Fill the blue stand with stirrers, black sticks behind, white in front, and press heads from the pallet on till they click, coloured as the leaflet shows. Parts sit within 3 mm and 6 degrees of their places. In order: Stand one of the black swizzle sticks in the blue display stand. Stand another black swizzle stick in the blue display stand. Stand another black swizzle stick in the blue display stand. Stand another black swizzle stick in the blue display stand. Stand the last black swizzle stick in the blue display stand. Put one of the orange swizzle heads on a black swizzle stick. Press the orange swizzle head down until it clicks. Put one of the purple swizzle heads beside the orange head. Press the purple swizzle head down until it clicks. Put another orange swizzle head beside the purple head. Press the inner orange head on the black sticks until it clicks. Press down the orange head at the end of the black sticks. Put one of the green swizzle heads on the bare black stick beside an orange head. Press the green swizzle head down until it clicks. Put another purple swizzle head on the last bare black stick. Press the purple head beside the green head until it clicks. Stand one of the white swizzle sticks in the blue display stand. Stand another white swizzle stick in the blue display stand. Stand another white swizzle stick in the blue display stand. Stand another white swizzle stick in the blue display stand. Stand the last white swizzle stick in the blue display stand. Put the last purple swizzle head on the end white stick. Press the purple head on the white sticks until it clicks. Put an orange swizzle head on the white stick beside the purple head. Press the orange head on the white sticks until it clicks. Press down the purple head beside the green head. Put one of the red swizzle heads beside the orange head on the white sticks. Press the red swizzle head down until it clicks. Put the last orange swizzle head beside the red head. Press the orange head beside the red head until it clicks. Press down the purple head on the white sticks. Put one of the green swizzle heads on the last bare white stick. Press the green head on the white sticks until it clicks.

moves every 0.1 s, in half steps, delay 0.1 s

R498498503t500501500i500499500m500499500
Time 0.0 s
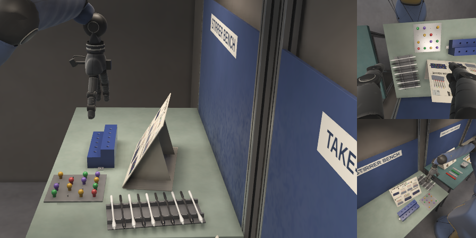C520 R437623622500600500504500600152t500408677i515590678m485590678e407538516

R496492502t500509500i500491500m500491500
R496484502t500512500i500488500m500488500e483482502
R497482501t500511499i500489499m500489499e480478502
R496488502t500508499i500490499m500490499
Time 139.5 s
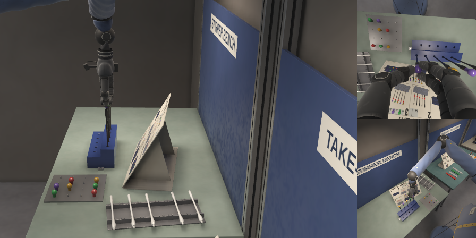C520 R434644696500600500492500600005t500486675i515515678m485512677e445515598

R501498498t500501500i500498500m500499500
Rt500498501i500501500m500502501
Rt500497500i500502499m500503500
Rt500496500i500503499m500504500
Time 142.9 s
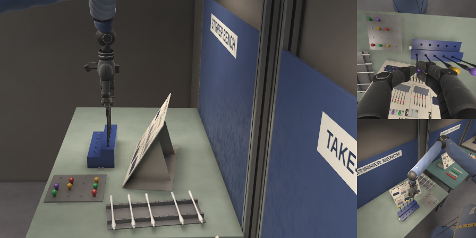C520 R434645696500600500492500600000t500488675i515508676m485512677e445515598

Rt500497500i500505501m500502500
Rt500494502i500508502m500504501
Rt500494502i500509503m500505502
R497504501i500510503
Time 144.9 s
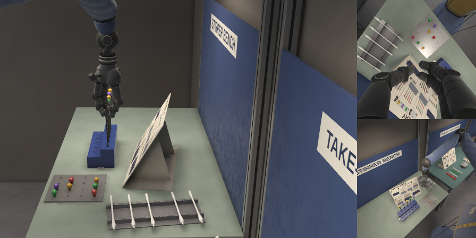C520 R444642643500600500422500562009t500483677i515515678m485515678e432512543

R518576393498456499500e471550414
R517580397498456499500e471554421
R516582403498456499500e472552429
R515588405498454499500e472550436
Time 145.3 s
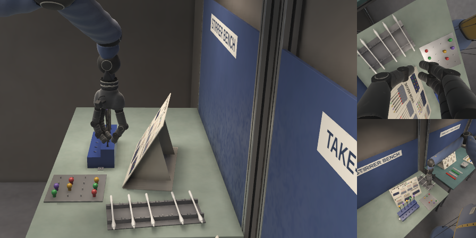C520 R448658621500600500406500533009t500483677i515515678m485515678e426522527

R515590409501454498500e471550442
R514596411501452498500e475550451
R512598419499454497500
R510596434499462497500
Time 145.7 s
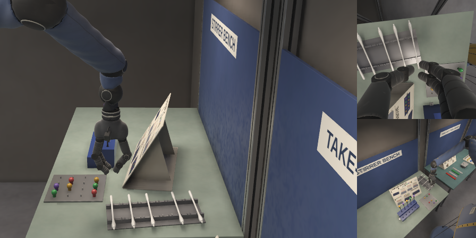C520 R451679601499600500400499500009t500483677i515515678m485515678e421532518

R507590451499472497500
R504574472501484498500
R501554489e498550492
R499528497501498498500e496536491
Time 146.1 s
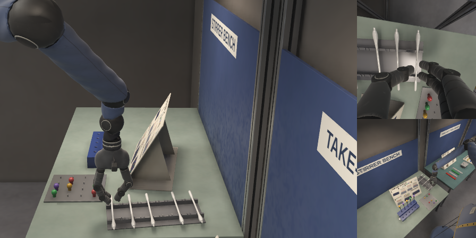C520 R453697592500600500402500482009t500483677i515515678m485515678e421542516

Re495518493
hold
hold
hold
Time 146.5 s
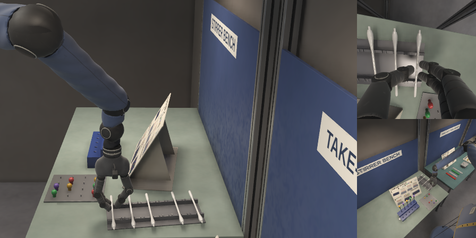C520 R453699592500600500402500482009t500483677i515515678m485515678e420543515

hold
hold
hold
hold
R495512501e502524501
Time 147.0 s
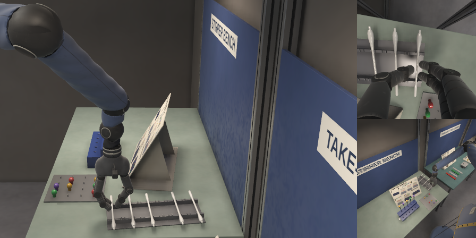C520 R453699592500600500402500482009t500483677i515515678m485515678e420543515

R495528501498500499500e501540498
R494532499
R496526500500500500500
R497514501
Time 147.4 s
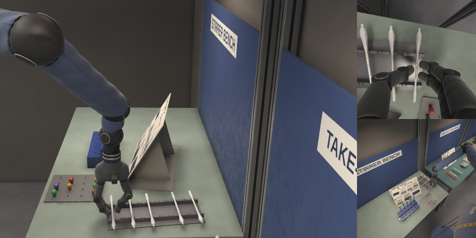C520 R453706592500600500402500482009t500483677i515515678m485515678e421549516

R497506501
Re483536481
R497498501t500504500i500496500m500497501
Rt500505500i500495500m500496501
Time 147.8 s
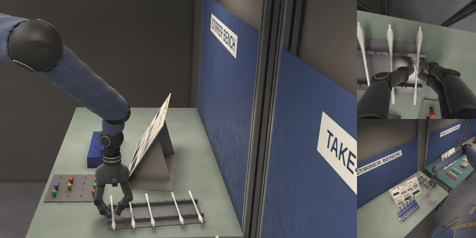C520 R453707591500600500402500482008t500484677i515515678m485515678e419554514

Rt500505500i500495500m500495500
Rt500501500i500494500m500494500
Rt500504498i500497498m500496498
Rt500511495i500492496m500492496
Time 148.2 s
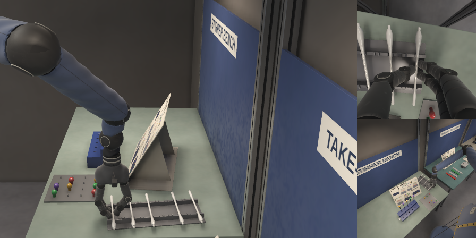C520 R453707592500600500402500482002t500486677i515511679m485511679e419554514

Rt500518491i500488494m500489494
Rt500518491m500488494
R496492502t500517492i500487495e496508495
R496474502i500487494e487508483
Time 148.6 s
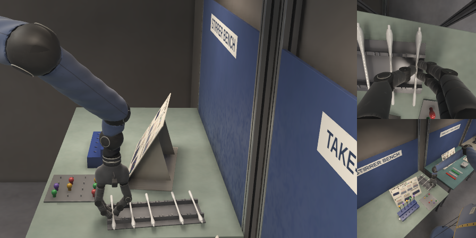C520 R453707592500600500402500482000t500488676i515511678m485511678e419554513

R493452505501506498500e476506470
R485430519508522498500e466498460
R475418536515538495500e460490454
R468422551522556494500
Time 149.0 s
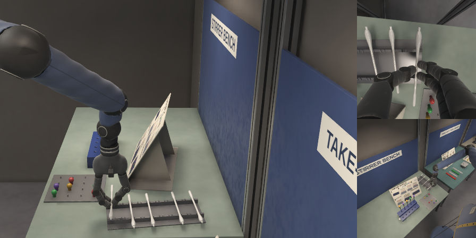C520 R451694596503600505400503496000t500488676i515511678m485511678e412553505

R461432561530568496500
R460442567535572499500
R458450570536572502500
R454456577537570507500e462508466
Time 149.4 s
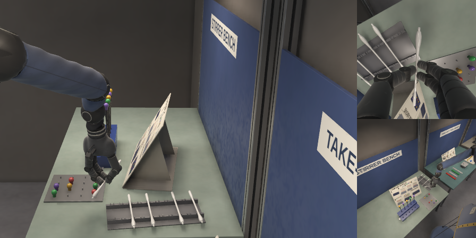C520 R443682610512597523411500546000t500488676i515511678m485511678e402554496

R452458583541570509500e465506468
R450462591543568513500e472512477
R449466593544566516500e480514482
R450468596545564519500e491516492
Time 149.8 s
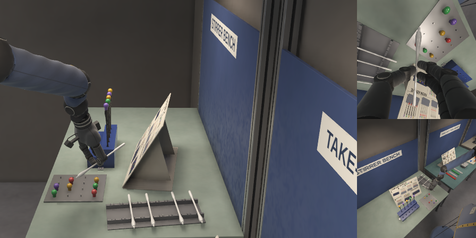C520 R434674628520589542444475579000t500488676i515511678m485511678e399556493

R448470599545562521500
R450474603548558525500
R451478606549554528500
R451482606549552531500e520546525
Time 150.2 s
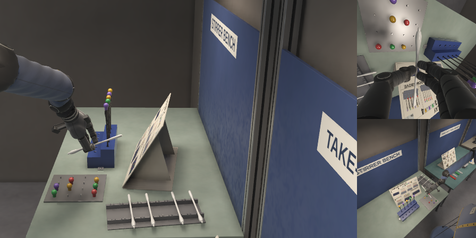C520 R424668649527577558487443581000t500488676i515510678m485511678e402562497

R453484607551550532500e527552534
R455486610552548534500
R458488610553546537500
R462492612554542538500
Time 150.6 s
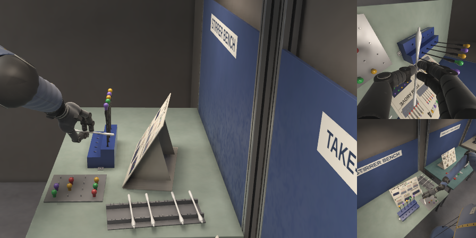C520 R416665672533561572529421554000t500488676i515510678m485511678e411575507

R466494612556540539500e527606570
R469498611556536543500
R472498613558534544500
R479502610557530546500
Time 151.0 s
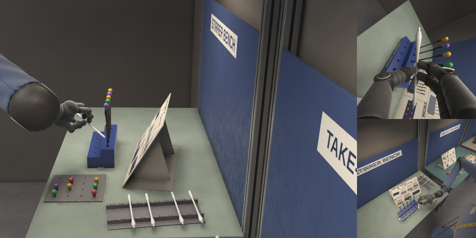C520 R411663695537542582563423511000t500488676i515510678m485511678e416597524

R481504609558528547500e493624588
R487506608560524548500e490616591
R492508606559520550500e482610591
R497510609559516550500e479604594
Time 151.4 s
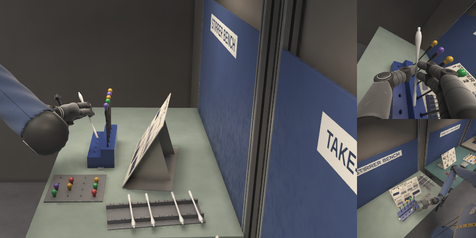C520 R409664718540521589585455472000t500488676i515510678m485511678e415621543

R502512614557512549500e476598599
R510516612548508541500e478582598
R517520607537504533500e483564594
R519518587521502519500e491542576
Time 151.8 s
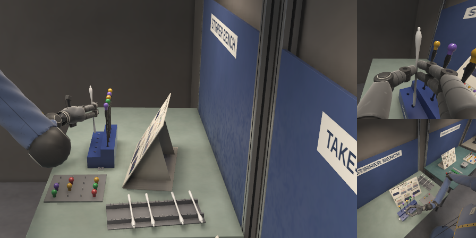C520 R412666741542503591591494458000t500488676i515510678m485511678e411638564

R515516559509502508500e498524552
R508508530503500502500
R500502512
R499498502500500500500
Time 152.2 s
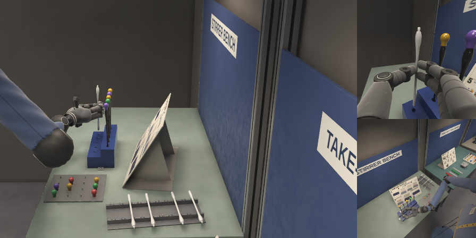C520 R414669749542500591591500458000t500488676i515510678m485511678e411641571

hold
R496500502
R496510502
R496520502
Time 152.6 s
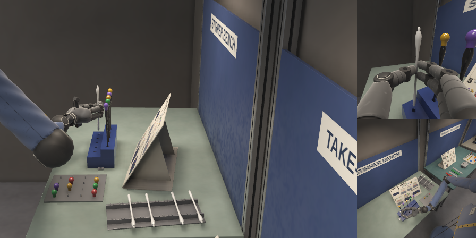C520 R414669749542500591591500458000t500488676i515510678m485511678e411642571

R497524501
R497522501
R497526501
R497532501e494508506
